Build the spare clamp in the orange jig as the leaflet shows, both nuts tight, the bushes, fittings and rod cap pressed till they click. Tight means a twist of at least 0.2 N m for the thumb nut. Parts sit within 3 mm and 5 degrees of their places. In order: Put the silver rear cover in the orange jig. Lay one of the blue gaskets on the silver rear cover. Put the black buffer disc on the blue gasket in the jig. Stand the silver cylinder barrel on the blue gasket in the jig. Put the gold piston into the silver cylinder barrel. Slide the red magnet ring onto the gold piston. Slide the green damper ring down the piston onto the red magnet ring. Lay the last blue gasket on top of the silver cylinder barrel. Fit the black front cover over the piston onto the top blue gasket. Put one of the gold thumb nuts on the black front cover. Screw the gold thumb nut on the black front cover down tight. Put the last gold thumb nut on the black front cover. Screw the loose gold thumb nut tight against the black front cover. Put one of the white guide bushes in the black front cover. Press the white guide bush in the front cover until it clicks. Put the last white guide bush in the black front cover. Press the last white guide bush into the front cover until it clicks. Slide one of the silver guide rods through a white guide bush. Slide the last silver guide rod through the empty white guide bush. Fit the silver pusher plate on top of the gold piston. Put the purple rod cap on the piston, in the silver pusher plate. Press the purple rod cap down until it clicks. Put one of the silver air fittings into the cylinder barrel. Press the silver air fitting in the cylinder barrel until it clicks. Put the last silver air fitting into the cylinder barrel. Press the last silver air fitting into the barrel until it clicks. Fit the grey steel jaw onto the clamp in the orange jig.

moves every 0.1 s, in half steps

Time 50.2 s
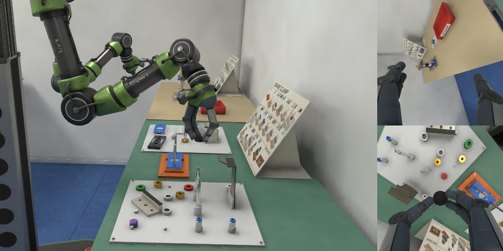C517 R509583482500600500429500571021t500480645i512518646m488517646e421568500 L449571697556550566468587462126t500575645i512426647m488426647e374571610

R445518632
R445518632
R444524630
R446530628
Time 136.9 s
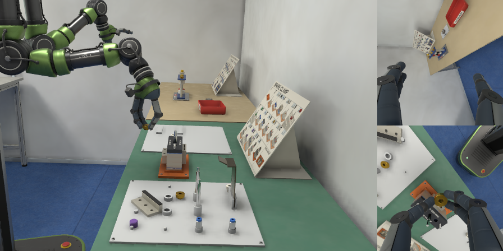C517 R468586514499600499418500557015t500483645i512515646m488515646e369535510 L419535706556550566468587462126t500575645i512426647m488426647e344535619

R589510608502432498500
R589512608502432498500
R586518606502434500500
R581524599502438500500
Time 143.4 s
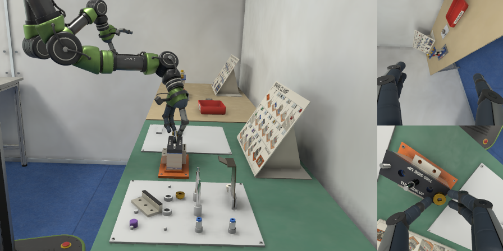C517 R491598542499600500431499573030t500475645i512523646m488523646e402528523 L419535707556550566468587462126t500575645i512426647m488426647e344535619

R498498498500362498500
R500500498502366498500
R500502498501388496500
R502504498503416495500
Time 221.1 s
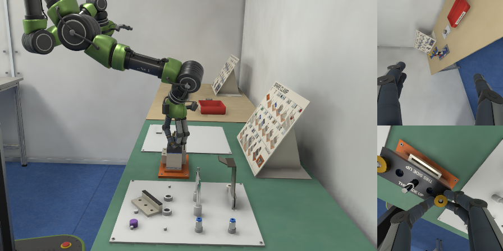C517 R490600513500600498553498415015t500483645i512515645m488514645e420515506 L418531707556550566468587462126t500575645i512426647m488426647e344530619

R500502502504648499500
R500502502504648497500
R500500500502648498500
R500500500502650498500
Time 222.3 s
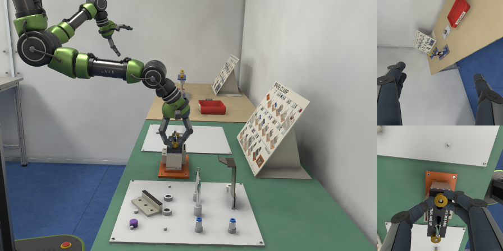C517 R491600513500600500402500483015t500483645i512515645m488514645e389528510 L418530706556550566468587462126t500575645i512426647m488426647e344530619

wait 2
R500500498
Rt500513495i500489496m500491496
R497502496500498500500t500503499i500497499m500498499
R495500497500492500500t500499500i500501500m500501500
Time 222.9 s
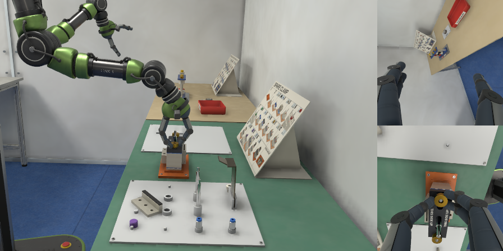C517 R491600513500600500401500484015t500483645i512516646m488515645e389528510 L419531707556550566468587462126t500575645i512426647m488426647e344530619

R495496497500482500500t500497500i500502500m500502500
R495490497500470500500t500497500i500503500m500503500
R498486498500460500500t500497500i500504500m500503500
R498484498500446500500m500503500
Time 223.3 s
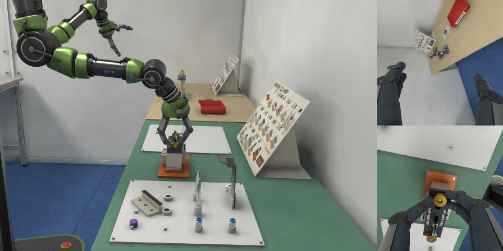C517 R491600513500600499404500471023t500478645i512519646m488518646e389528510 L419531707556550566468587462126t500575645i512426647m488426647e344530619

R498488498500416500500
R498494498500388500500m500502500
R500498500502370500500i500501500
R502498500502360500500
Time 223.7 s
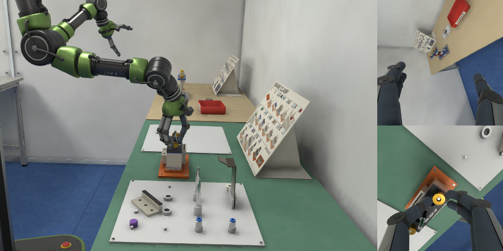C517 R490599513499600498433499426027t500477645i512521646m488521646e394527508 L418531707556550566468587462126t500575645i512426647m488426647e344530619

R502498500502358500500
R502496500502356502500
R500496500502358502500m500501500
R500496500502358502500t500499500i500501500
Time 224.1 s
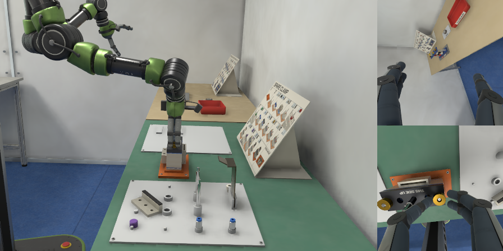C517 R491599513501600499506499400027t500477645i512521646m488521646e408522505 L419530706556550566468587462126t500575645i512426647m488426647e344530619

R498496500500358502500
R498496500500358502500
R496496503501358504500
R496496501499358504500
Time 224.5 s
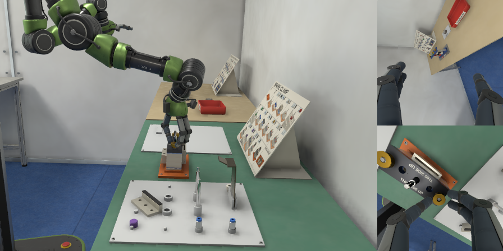C517 R491599513502600500575499434029t500476645i512522646m488522646e422514506 L419530706556550566468587462126t500575645i512426647m488426647e344530619

R496496501498358502500i500501501m500501501
R496496501498358502500
R496498501498356502500
R496498501498356502500
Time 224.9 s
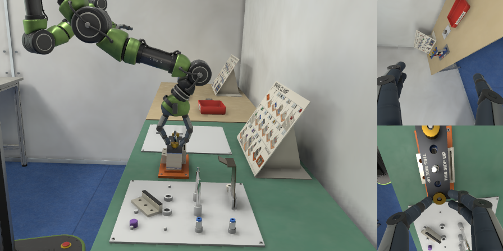C517 R491598513501600501600499497030t500476645i512523647m488523647e428510512 L419531706556550566468587462126t500575645i512426647m488426647e344530619

R496498501498356500500
R496498501498358500500
R498496500498358500500
R498498498498358500500
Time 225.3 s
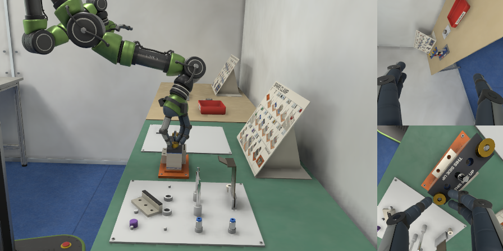C517 R491598513500600501564499576030t500476645i512523647m488523647e421515516 L419531707556550566468587462126t500575645i512426647m488426647e344530619

R498498498498358498500
R496498499498356498500
R496498499498356498500
R496498499498356498500
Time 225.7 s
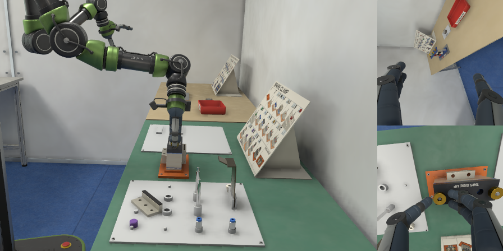C517 R491598513499600501490499600030t500476645i512523647m488523647e406522516 L419531707556550566468587462126t500575645i512426647m488426647e344530619

R498498498499358496500
R498498498499358496500
R500498498501360496500
R500498498501368496500
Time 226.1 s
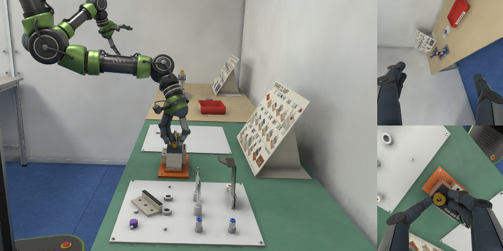C517 R490598513498600500429499570030t500476645i512523647m488523647e393527513 L419531707556550566468587462126t500575645i512426647m488426647e344530619

R502500498501392496500
R502502498501420496500
R502506498501448496500
R502506498502468498500
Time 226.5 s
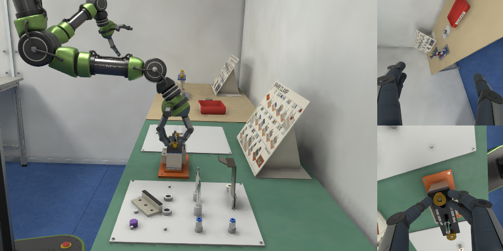C517 R491599513499600500401499516030t500476645i512523647m488523647e388528511 L419531706556550566468587462126t500575645i512426647m488426647e344530619

R500506500502482498500
hold
hold
R498498498500500500500
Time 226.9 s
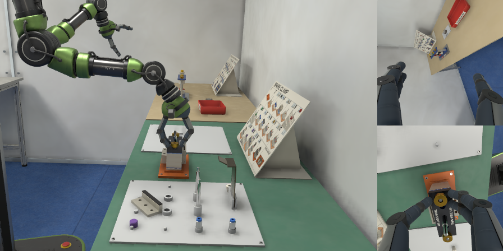C517 R491600513500600500400500508030t500476645i512523647m488523647e388528511 L419531707556550566468587462126t500575645i512426647m488426647e344530619

R498498498
Ri500499500m500499500
Rt500504500i500494500m500495500
R498498500500502500500
R498498500500504500500t500504500i500494500m500495500
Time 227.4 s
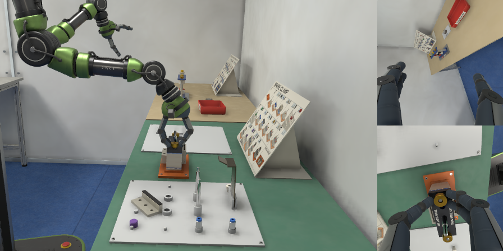C517 R491600513500600500400500509023t500479645i512519647m488519647e388528511 L419531707556550566468587462126t500575645i512426647m488426647e344530619

Rt500504501i500494500m500495500
R498498498500504500500t500499500i500494500m500495500
R498498498500506500500t500499500i500499500m500495500
R498500498500512500500t500506498i500496498m500497499
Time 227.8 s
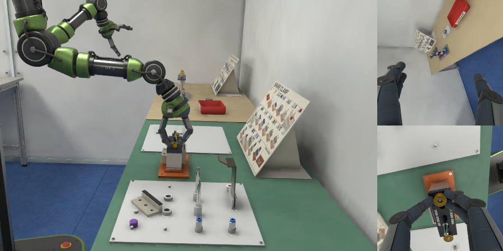C517 R491600513500600500401500512020t500479646i512516647m488515647e388528511 L419531707556550566468587462126t500575645i512426647m488426647e344530619

R498500500500520500500t500515495i500491496m500492496
R500500500500536500500t500518493i500488495m500489495
R498500500500556500500t500516494
R496500501500582500500t500516494i500488496m500488496
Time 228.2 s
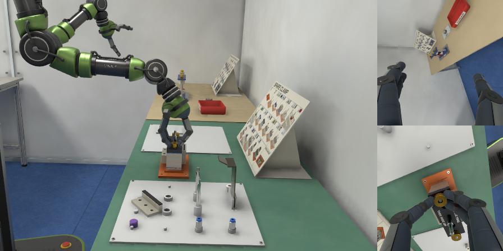C517 R491600513499600500404499528016t500482645i512515646m488515646e389528511 L419531706556550566468587462126t500575645i512426647m488426647e344530619

R496498501500608498500
R498498500500626498500t500518493i500487495m500487495
R498498500498636498500t500520491i500486494m500486494
R500498500498640500500t500521491i500485494m500485494
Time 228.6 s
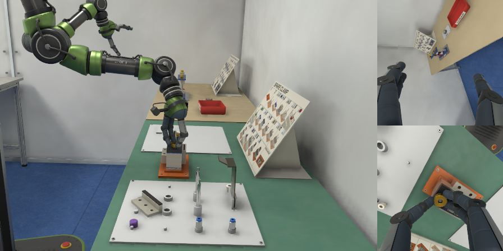C517 R491600513500600501447499585015t500482645i512514646m488514646e396526514 L419530706556550566468587462126t500575645i512426647m488426647e344530619

R500498500498642500500
R500498500498642500500
R500498500498642500500
R500498500498640502500
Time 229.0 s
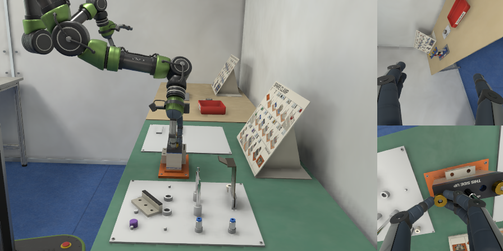C517 R491600513501600501523499597015t500482645i512514646m488514646e410520517 L418530706556550566468587462126t500575645i512426647m488426647e344530619

R500498500498640502500
R500498500500640502500
R500498500500640502500
R500498498500640502500
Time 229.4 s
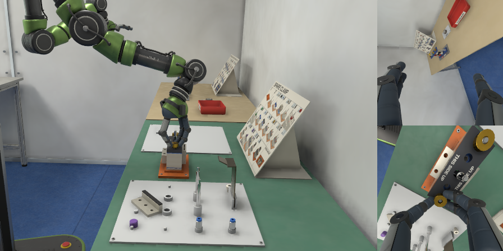C517 R491600513501600500579499561015t500482645i512514646m488514646e424512516 L418531707556550566468587462126t500575645i512426647m488426647e344530619

R498496498500640502500
R498496498502642502500
R498498498502642502500
R498498498502642502500
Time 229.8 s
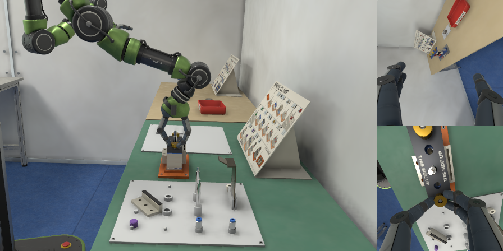C517 R491600513501600499598499478015t500482645i512514646m488514646e428509511 L419531707556550566468587462126t500575645i512426647m488426647e344530619

R498498498502640500500
R498498498504640499500
R498498498504640499500
R498498498504642499500
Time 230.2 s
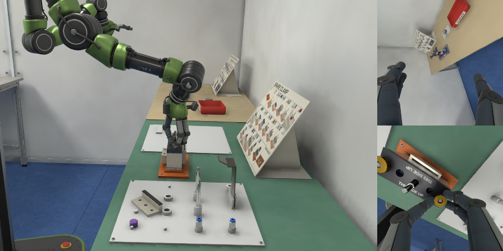C517 R491600513500600498563499422015t500482645i512514646m488514646e421515506 L418531707556550566468587462126t500575645i512426647m488426647e344530619

R498498498502642500500
R496498499502642498500
R496498499502642498500
R496496499501642496500
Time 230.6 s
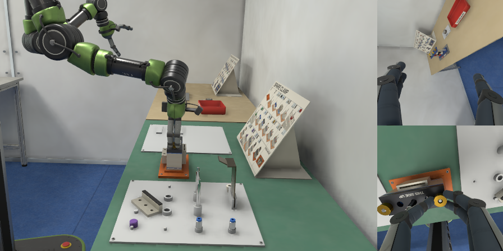C517 R491600513499600498480498402015t500482645i512514646m488514646e406522506 L419531707556550566468587462126t500575645i512426647m488426647e344530619

R496498499501642496500
R496498499501640496500
R496496499501638496500
R498496500501624496500
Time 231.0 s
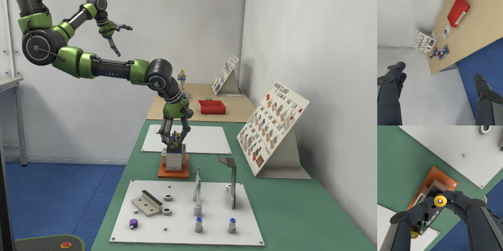C517 R491600513498600499422498437015t500482645i512514646m488514646e393527508 L419531707556550566468587462126t500575645i512426647m488426647e344530619

R498496500501600494500
R498496500501570494500
R498496500501540496500
hold
